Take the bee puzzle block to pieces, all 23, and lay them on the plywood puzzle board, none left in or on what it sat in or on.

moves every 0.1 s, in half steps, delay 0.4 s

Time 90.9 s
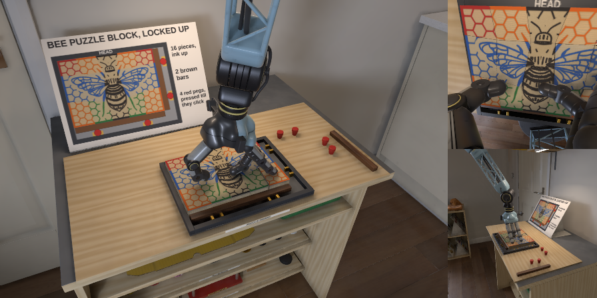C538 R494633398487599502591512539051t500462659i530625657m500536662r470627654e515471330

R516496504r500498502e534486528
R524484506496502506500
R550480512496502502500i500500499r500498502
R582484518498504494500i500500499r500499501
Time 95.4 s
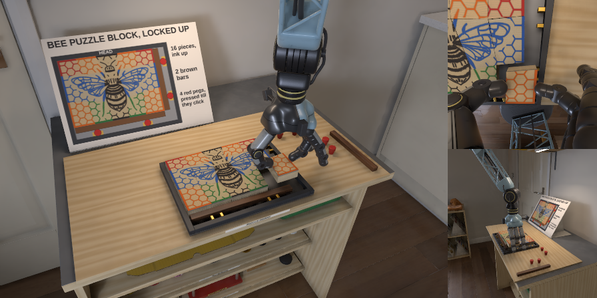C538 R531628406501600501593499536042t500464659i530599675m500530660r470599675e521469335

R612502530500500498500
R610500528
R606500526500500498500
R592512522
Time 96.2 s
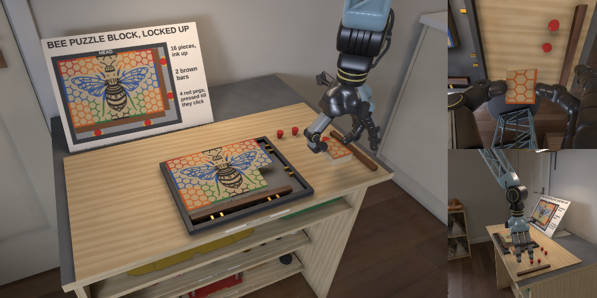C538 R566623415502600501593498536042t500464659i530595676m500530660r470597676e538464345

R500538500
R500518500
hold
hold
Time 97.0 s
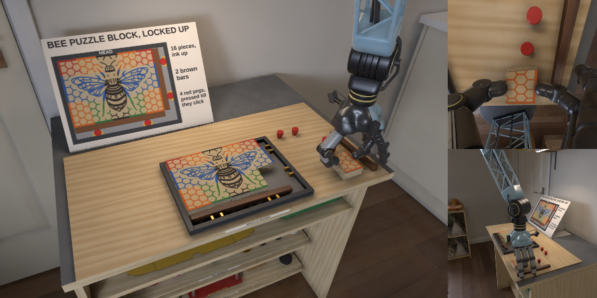C538 R575637417503600501593496535042t500464659i530595676m500530660r470597676e542472358

R500480498t500499502
R494462498t500498503m500502500
R466452492498500502500t500498503i500512494m500505501r500511494
R434460486496500504500t500498501i500520489r500519488
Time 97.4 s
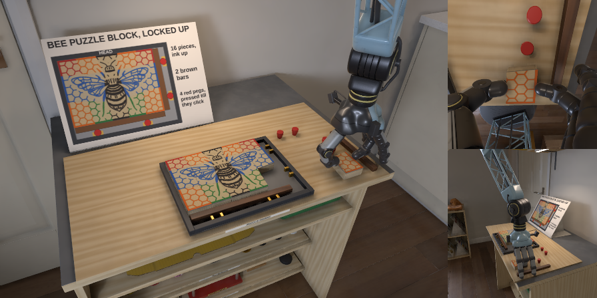C538 R575637417503600502593496535043t500464659i530595676m500530661r470597676e543472358

R410476480496498504500t500499499i500520488r500520487
R400492478496498504500t500500498i500516489r500514490
R392498478494498506500i500511491r500511492
R388498478494498506500i500508494r500507494
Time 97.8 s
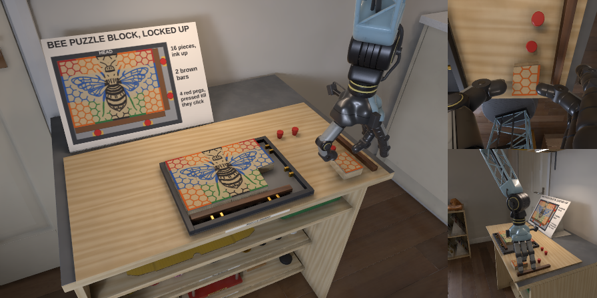C538 R571629416502600501594498535048t500462662i530601673m500533661r470602673e541468353

R386498480494498506500e456508468
R386500478494498506500e456512470
R386502480494498508500i500501499r500501499e460514474
R388504480494498508500
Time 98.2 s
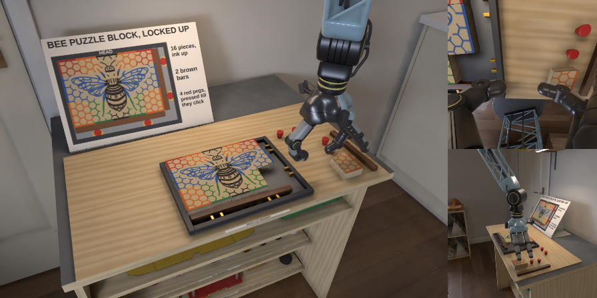C538 R550627412499600498593502536050t500462660i530621660m500535662r470621660e533467345

R388504478494498508500
R388502476496496506500
R386500474496496506500
R390502474496498506500
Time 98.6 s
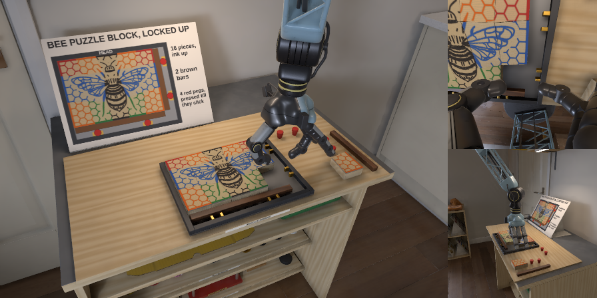C538 R527627407495600494592507537050t500462660i530624657m500535662r470624657e524469339

R412510480494498506500
R438518488
R468524496498500504500
R490526500
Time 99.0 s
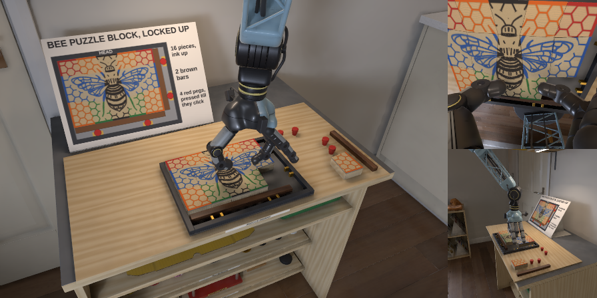C538 R504628402492599490591511539050t500462660i530625657m500535662r470624657e517472334

R502518502
hold
R500506500i500496503
Ri500495505
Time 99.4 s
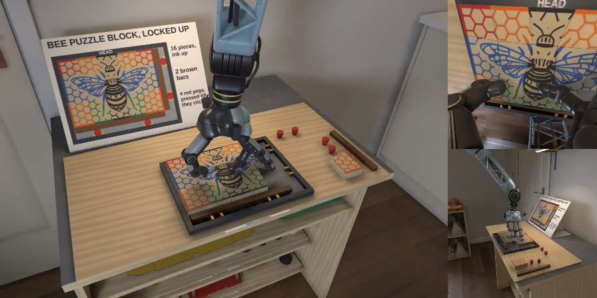C538 R493632399490599488591514539050t500462660i530626656m500535662r470624657e513476332

hold
R508504504
R520504508i500493506
R530504514
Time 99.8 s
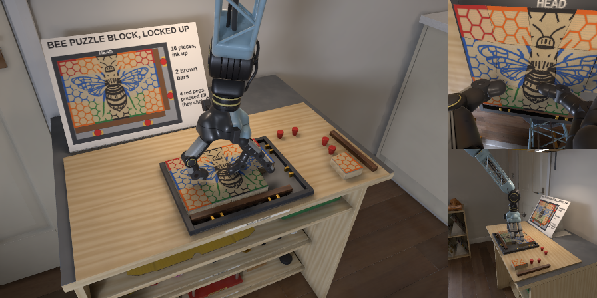C538 R493633400491599489591513539050t500462660i530628653m500535662r470624657e512477332

R534504514i500494505
R528506512
Ri500495504
hold
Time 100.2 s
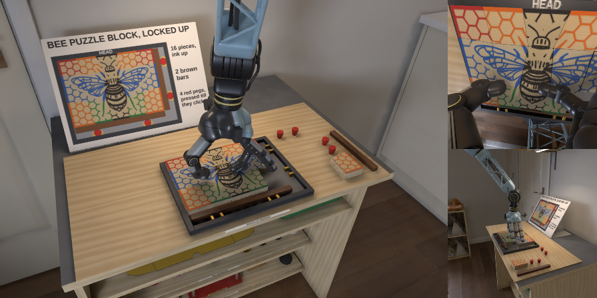C538 R495633401491599490591512539050t500462660i530626656m500535662r470624657e512477333

Ri500494505
Ri500494506
R504504500
R502492500e510494508
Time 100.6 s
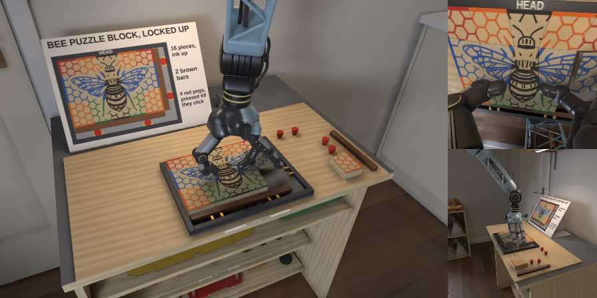C538 R499633403492599490591512540050t500462660i530625656m500535662r470624657e514476335

R498478498e510490502
R480476490490500502500i500493506
R460482484488498500500i500500499
R446496478490498498500i500504496
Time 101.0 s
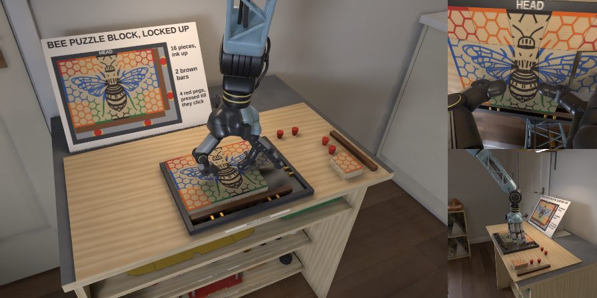C538 R499632403492599490591512540050t500462660i530626656m500535662r470624657e514476335

R448506478i500506494
R468516486
R486522494
R498526500
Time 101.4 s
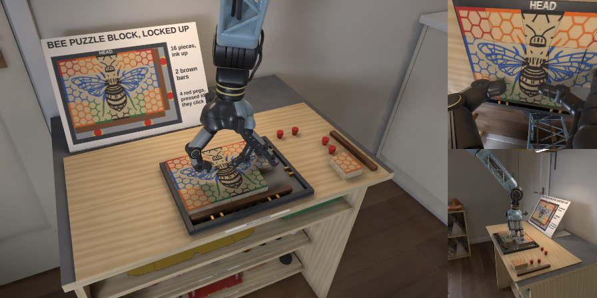C538 R494628400491598484591514539050t500462660i530619662m500535662r470624657e513476333

R500524502i500501499
R504520504i500498502
R512516506i500497504
R520512508
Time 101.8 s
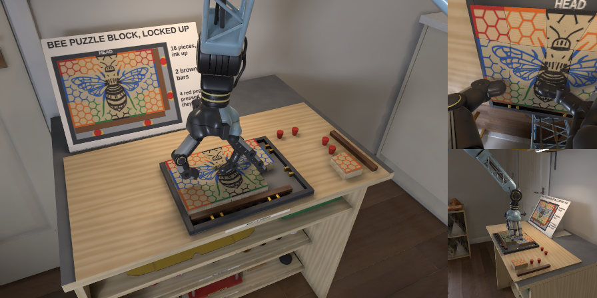C538 R488632398492598484591514539050t500462660i530626655m500535662r470624657e510479332

R526510508i500494506
R526508508
R524508508i500492508
R518508506i500491509
